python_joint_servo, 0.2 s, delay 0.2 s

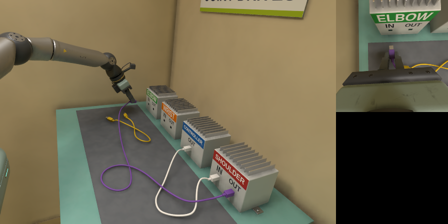R joints -73 73 -61 61 47 46 25, 615 498 73, 51 1 -86, 4 -100 2, 15. Torso joints 503. Camera 301 -509 484, 42 81 -41, 90 -43 8
arm.servo_j([-1.268, 1.283, -1.069, 1.057, 0.816, 0.806, 0.429])
arm.gripper.move(0.015)
torso.move(0.503)

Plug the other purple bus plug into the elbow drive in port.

arm.servo_j([-1.180, 1.388, -1.098, 0.866, 0.794, 0.854, 0.569])
arm.gripper.move(0.007)
